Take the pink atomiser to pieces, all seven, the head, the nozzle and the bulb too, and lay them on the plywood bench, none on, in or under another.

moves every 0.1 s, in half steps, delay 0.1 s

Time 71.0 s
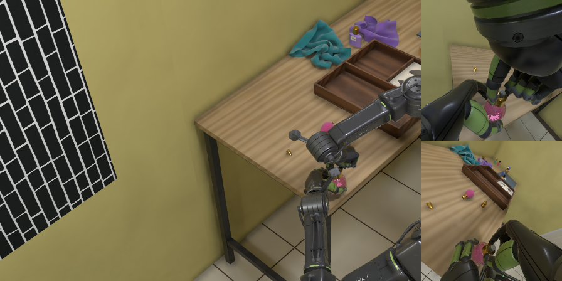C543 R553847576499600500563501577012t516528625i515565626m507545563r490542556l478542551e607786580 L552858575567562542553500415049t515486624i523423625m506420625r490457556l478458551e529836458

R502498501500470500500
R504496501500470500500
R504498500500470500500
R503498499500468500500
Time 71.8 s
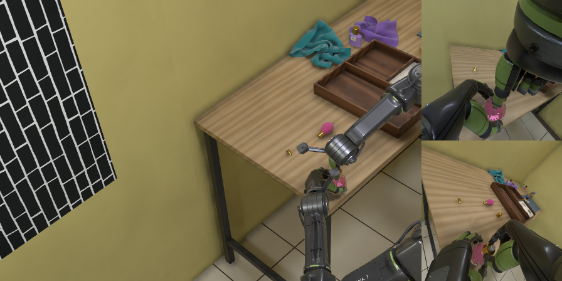C543 R553847576499600499522501598012t516528625i516565626m507545563r490542556l478542551e612781587 L552858575567562542553500415049t515486624i523422625m506420625r490457556l478458551e529836458

R503498499500470500500
R502498501500470500500
R502496501500470500500
R504498500500470500500
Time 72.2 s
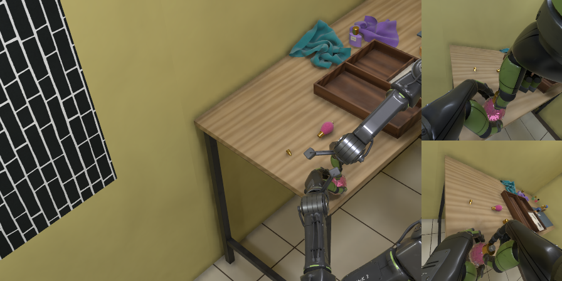C543 R553847576500600500499500600012t516528625i516565626m507545563r490542556l478542551e615779590 L552858575567562542553500415049t515486624i523422625m506420625r490457556l478458551e529836458

R504498500502474501500
R502498501499484502500
R502498501
R503498499500500500500
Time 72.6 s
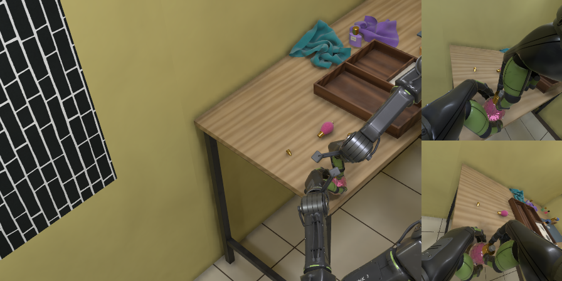C543 R553847576499600499483501599012t516528625i516565626m507545563r490542556l478542551e618777593 L552858575566562542553500415049t515486624i523422625m506420625r490457556l478458551e529836458

hold
hold
R504498501500492500500
R504498501500464500500
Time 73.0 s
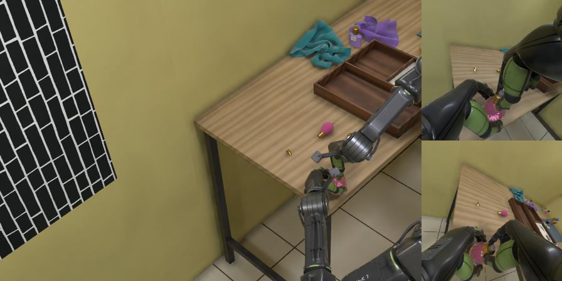C543 R553847576500600500483500599012t516528625i516565626m507545563r490542556l478542551e618777593 L552858575567562542553500415049t515486624i523423625m506420625r490457556l478458551e529836458

R504496501500440500500
R504496501499430502500
R502498501499432502500
R503498499500434500500
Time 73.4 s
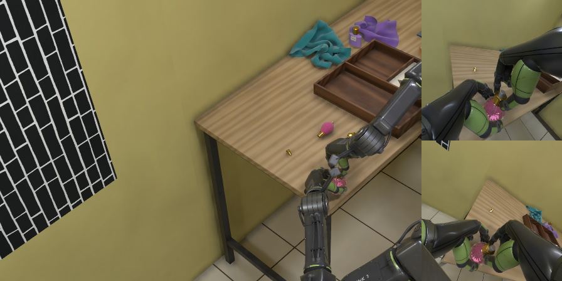C543 R553847576500600499443500582012t516528625i516564626m507545563r490542556l478542551e625775598 L552858575567562542553500415049t515486624i523422625m506420625r490457556l478458551e529836458

R503498499500434500500
R502498501499438502500
R504498501499442502500
R504496501500442500500
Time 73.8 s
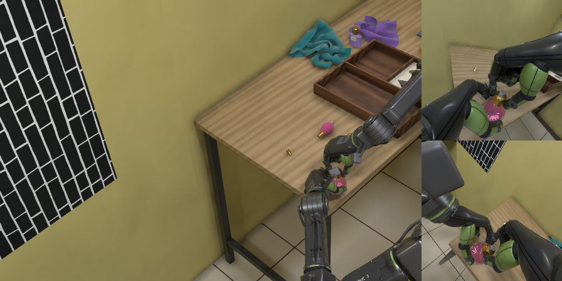C543 R553847576500600499412500547012t516528625i516565626m507545563r490542556l478542551e635774604 L552858575567562542553500415049t515486624i523422625m506420625r490457556l478458551e529836458

R502496501500448500500
R502498501499470502500t498511497r500501500
R502498501499490502500
hold
